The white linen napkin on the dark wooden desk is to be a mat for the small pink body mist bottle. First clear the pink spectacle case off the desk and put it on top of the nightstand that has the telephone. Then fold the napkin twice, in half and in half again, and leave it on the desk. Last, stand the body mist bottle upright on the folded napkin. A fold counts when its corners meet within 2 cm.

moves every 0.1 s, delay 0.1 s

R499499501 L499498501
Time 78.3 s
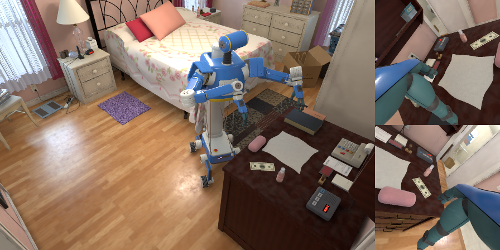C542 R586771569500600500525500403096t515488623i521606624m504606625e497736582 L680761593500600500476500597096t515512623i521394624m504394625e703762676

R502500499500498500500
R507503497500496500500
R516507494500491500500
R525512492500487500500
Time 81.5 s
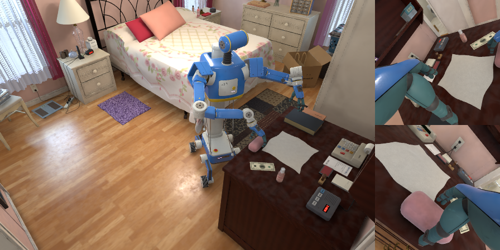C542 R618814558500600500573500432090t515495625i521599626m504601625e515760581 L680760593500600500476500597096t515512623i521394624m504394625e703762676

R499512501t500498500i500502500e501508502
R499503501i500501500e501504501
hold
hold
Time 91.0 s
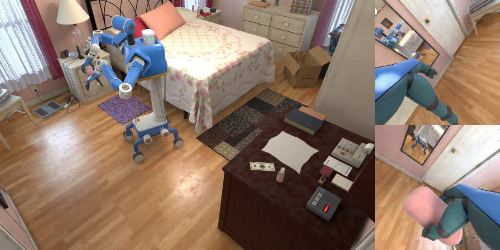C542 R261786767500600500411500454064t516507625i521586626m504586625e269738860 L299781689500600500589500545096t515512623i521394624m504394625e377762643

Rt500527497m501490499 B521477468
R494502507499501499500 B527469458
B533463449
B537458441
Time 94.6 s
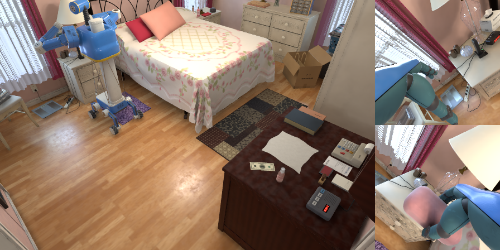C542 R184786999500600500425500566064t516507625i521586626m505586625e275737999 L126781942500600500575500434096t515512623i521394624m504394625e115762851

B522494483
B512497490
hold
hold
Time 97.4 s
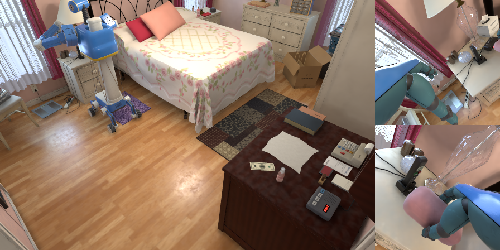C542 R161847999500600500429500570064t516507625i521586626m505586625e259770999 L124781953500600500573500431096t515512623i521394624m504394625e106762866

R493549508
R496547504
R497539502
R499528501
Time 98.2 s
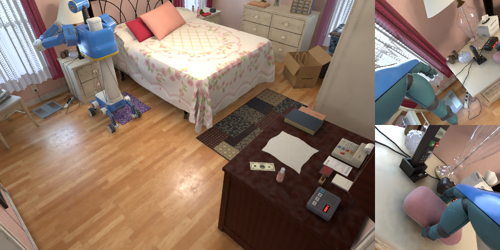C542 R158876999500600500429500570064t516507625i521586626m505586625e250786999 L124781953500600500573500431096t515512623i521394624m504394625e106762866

R501505500
hold
hold
R501503500t500521498i499487499m500492499
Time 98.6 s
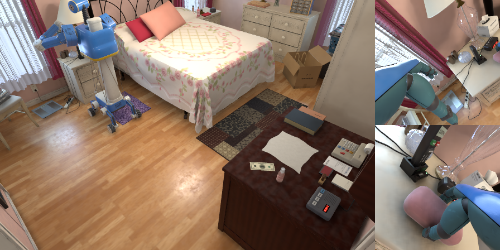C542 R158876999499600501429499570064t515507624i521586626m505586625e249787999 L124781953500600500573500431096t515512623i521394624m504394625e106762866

R501500500t500507500i500496500m500498500
Rt500499500i500501500m500501500
Rt500497500i500503500m500503500
Rt500496500i500505500m500505500
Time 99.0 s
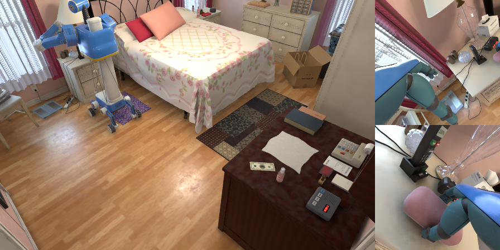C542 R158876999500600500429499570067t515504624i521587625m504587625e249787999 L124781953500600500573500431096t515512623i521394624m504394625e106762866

Rt500485499i500517499m500517500
Rt500483498i500515499m500518500
R500497499t500488499m500513500
R500495499i500504499
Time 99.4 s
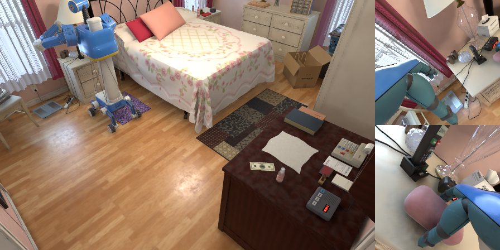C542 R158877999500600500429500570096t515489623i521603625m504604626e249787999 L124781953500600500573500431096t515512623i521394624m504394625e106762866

R500494500
R501493500
R501493500
R501491500
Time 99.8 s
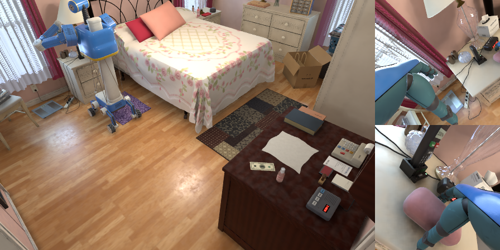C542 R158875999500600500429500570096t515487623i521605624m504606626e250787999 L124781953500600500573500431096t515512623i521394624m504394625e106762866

R501489499
R501487499
R501487499
R501490500
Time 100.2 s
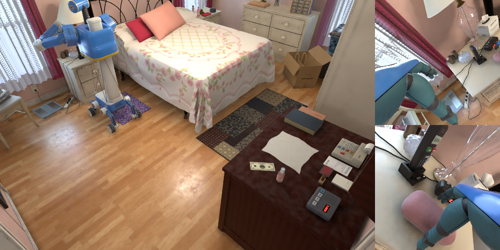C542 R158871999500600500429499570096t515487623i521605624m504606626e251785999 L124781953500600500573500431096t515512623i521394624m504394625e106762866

hold
hold
R500499499
hold
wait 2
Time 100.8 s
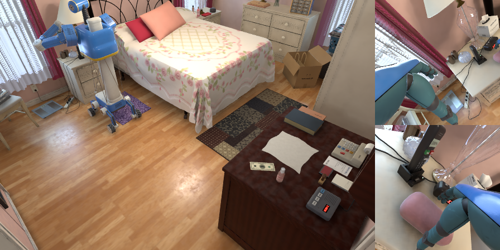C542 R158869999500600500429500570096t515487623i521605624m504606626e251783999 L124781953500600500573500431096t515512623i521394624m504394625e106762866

R500490500 Lt500491501i500509501m500509500
R500480500 Lt500489501i500512501m500512500
R501465500 Lt500487501i500513501m500512500
R502454499 L500499499t500488500i500511500m500512500
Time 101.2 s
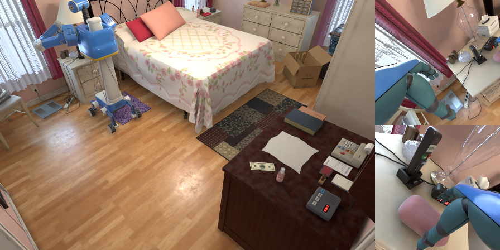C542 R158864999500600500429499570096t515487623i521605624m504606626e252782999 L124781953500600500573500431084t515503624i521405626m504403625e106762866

R503446497 Lt500488500i500511500m500512500
R505445494 L500499499t500488500i500510500m500512500
R510445490 Lt500496500i500501500m500501500
R514448485 L500499500t501482498i500510499m500505499
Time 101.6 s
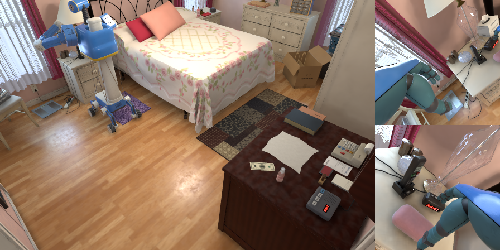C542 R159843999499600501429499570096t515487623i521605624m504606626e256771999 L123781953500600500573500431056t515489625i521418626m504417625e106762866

R517449481 Lt500497500i500504500m500504500
R519450479 L500500499t500499500
R520451478499499499500 Li500499500
R520451477
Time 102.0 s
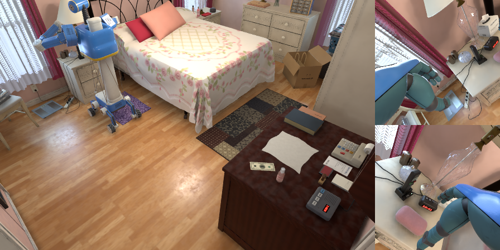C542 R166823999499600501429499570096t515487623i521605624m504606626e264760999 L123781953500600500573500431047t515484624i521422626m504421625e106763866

R519452477
R520451477 L500499500
R520451478
R519452478
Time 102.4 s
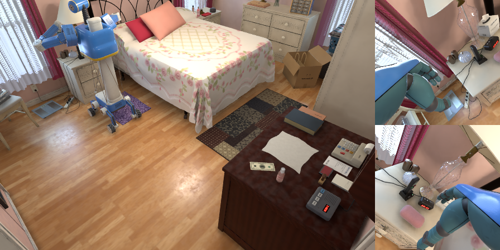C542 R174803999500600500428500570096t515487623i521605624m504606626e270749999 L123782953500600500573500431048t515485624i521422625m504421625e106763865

R518454479500499500500 L501499499
R517458480
R513468485 L500499499
R509478490
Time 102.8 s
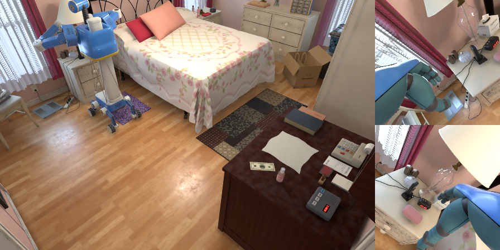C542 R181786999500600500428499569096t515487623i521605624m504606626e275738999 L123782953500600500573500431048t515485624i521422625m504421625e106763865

R505489495
R502495498
hold
hold
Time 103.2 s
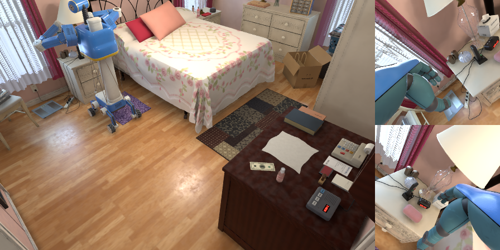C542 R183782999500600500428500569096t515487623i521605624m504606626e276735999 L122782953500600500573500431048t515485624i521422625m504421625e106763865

L501499499
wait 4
B498501502
B493504508
B485508517
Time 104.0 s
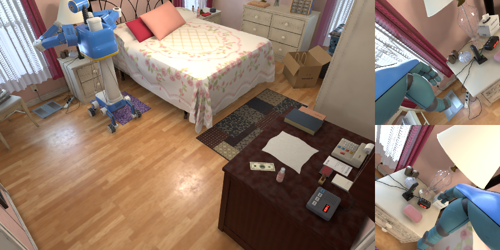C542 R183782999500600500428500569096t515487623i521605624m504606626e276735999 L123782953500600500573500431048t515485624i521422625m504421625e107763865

B476512527
B467516536
B460520544
B453523552
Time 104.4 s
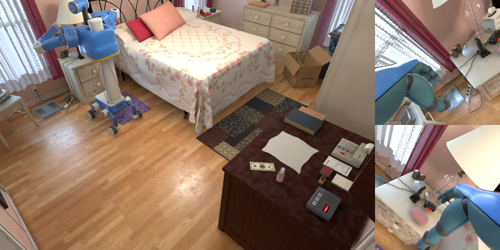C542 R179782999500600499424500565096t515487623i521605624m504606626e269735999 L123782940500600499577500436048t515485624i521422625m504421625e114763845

B448525558
B442527564
B439528568
B436529570
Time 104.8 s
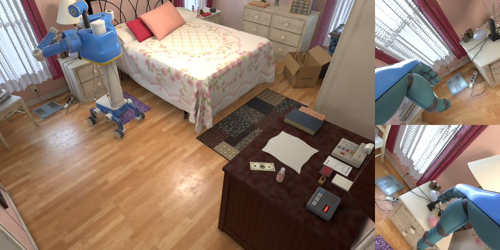C542 R172782969500600500413500550096t515487623i521605624m504606626e257735999 L128782893500600500587500451048t515485624i521422625m504421625e135763803

B436529571
B436529571
B437529570
B441528566
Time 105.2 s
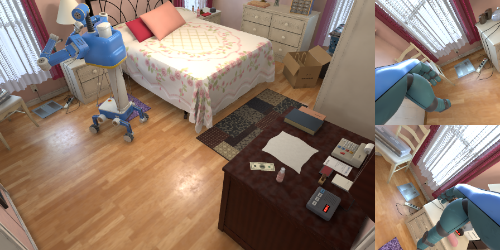C542 R172782926500600500405500530096t515487623i521605624m504606626e246735987 L146782843500600500595500470048t515485624i521422625m504421625e170763757

B444526562
B450524556
B456521549
B465517540
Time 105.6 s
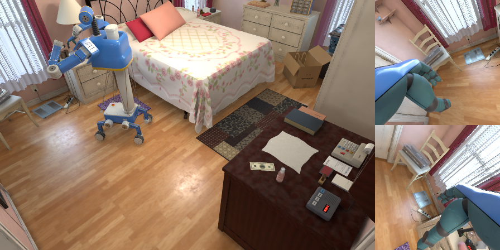C542 R179782894500600500401500514096t515487623i521605624m504606626e242735964 L167782807500600501599500486048t515485624i521422625m504421625e209763723

B472514532
B480510523
B489506512
B496503506
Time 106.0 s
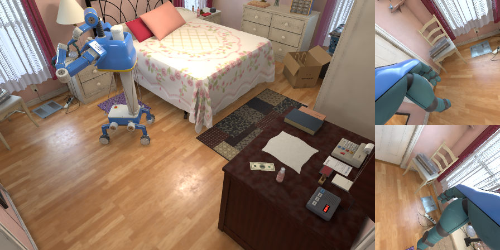C542 R187781871500600500400500503096t515487623i521605624m504606626e241735951 L185782784500600500600500498048t515485624i521422625m504421625e231763709

B497507509
B493514518
B488523529
B483531540
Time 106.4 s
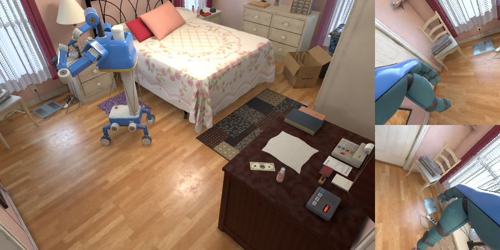C542 R187783867500600499400500499096t515487623i521605624m504606626e239735945 L188782779500600499600500501048t515485624i521422625m504421625e238763703

B479538550
B475544558
B472548565
B469553572
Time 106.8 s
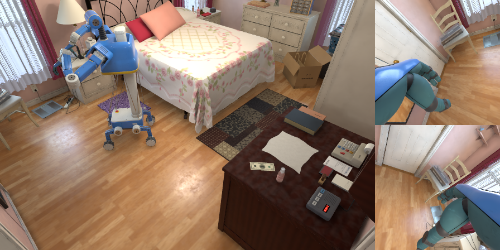C542 R192782833500600500401500485096t515487623i521605624m504606626e231735919 L205782747500600500599500515048t515485624i521422625m504421625e265763679

B467556577
B465557579
B463560582
B464559581
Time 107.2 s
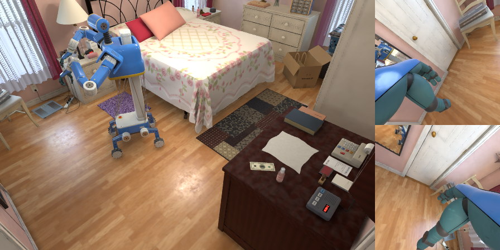C542 R207782785500600500407500464096t515487623i521605624m504606626e227735878 L239782704500600500593500537048t515485624i521422625m504421625e313763652

B465558580
B466556577
B468554573
B472548566
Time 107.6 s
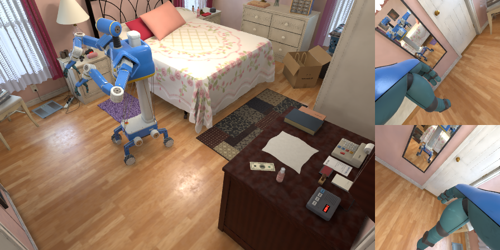C542 R235782739500600500418500443096t515487623i521605624m504606626e232735835 L286782667500600500582500557048t515485624i521422625m504421625e369763634

B475544560
B479538551
B482531542
B486524533
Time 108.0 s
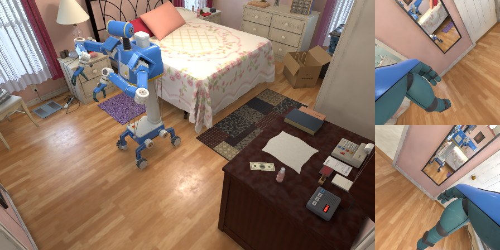C542 R264781709500600500430500429096t515487623i521605624m504606626e243735803 L326782647499600500570500571048t515485624i521422625m504421625e412763630

B491516522
B496508511
B500505507
B503509511
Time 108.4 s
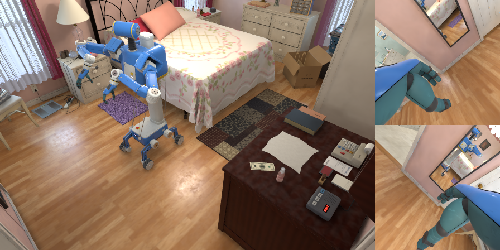C542 R276781699499600500435500424096t515487623i521605624m504606626e249735792 L343782642499600500565500576048t515485624i521422625m504421625e430763631

B504519521
B505529533
B507538543
B508545553
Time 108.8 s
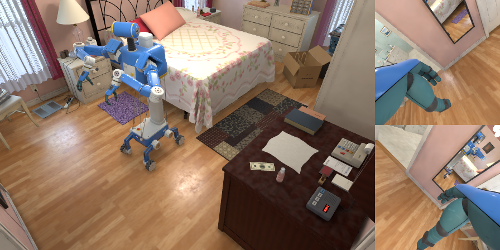C542 R281782689501600499439500421096t515487623i521605624m504606626e251735778 L351781636501600499560500580048t515485624i521422625m504421625e442763629

B508551560
B509557568
B510561573
B509564577
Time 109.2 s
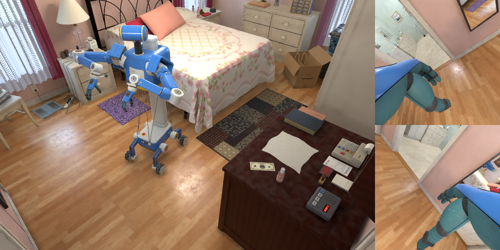C542 R312782655500600500454500411096t515487623i521605624m504606626e265735737 L389782615500600500546500589048t515485624i521422625m504421625e480763625

B509568581
B510570582
B510569582
B509566579
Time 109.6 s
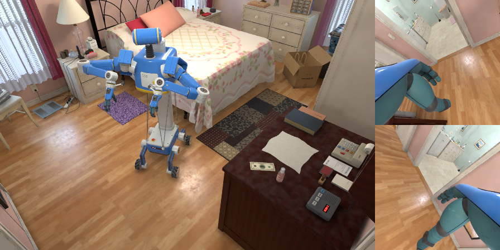C542 R357782621500600500476500403096t515487623i521605624m504606626e293735690 L442782600500600500524500597048t515485624i521422625m504421625e528763630

B509564576
B509560572
B508554565
B508548558
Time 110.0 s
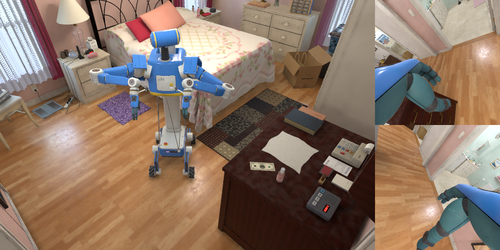C542 R403782600500600500496500400096t515487623i521605624m504606626e329735652 L491782597500600500504500600048t515485624i521422625m504421625e572763645

B507541548
B506533540
B504524530
B503515518
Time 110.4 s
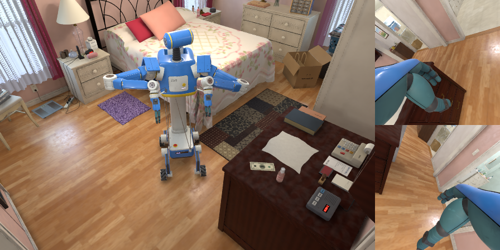C542 R446782590499600500513500401096t515487623i521605624m504606626e358735632 L532782602499600500486500599048t515485624i521422625m504421625e599763661

B502507508
B504504505
B510507510
B517514518
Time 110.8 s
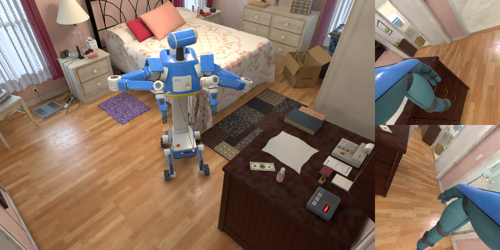C542 R454782589500600500517500401096t515487623i521605624m504606626e365735627 L540782604500600500483500599048t515485624i521422625m504421625e605763664

B524521525
B531528532
B537533538
B542538545
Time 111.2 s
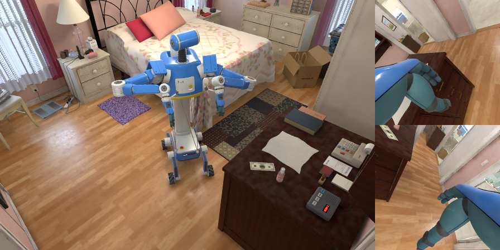C542 R470782580501600500524500403096t515487623i521605624m504606626e382735611 L555781601501600500476500597048t515485624i521422625m504421625e618763667

B545541549
B548543552
B550545555
B552547557
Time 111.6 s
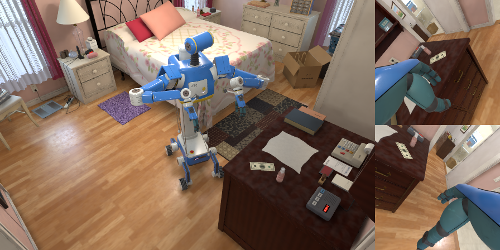C542 R511782565500600500537500407096t515487623i521605624m504606626e418735583 L592782598500600500462500593048t515485624i521422625m504421625e643763673

B552547557
B551547556
B550547556
B547543552
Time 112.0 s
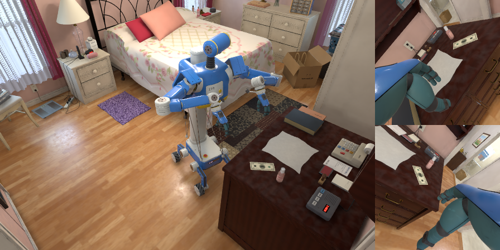C542 R559782555500600500553500415096t515487623i521605624m504606626e464735558 L633782601500600500447500585048t515485624i521422625m504421625e672763683

B544540548
B540536543
B535531538
B529525531
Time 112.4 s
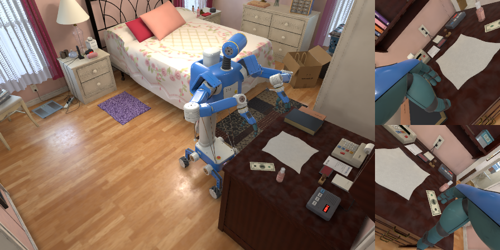C542 R597782554500600500563500422096t515487623i521605624m504606626e507735543 L665782609500600500437500577048t515485624i521422625m504421625e694763696

B522519524
B516514517
B508507509
hold
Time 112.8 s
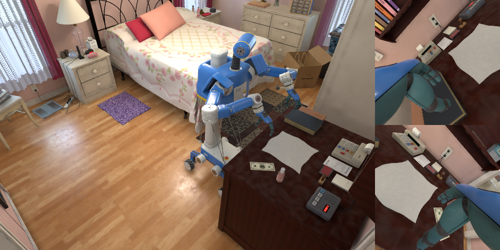C542 R624782556500600500570500428096t515487623i521605624m504606626e529735537 L687782617500600500430500571048t515485624i521422625m504421625e705763704

hold
hold
hold
hold
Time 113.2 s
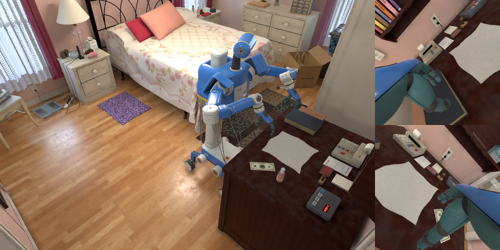C542 R624782556500600500570500429096t515487623i521605624m504606626e531735537 L687782618500600500430500571048t515485624i521422625m504421625e706763705

hold
hold
hold
hold
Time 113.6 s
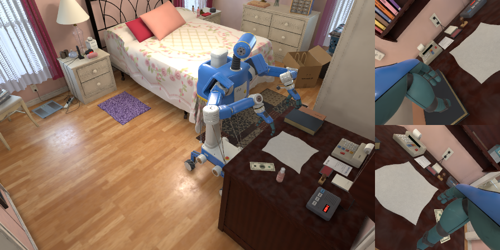C542 R625782556500600500570500429096t515487623i521605624m504606626e531735537 L687782618500600500430500571048t515485624i521422625m504421625e706763705

hold
hold
hold
hold
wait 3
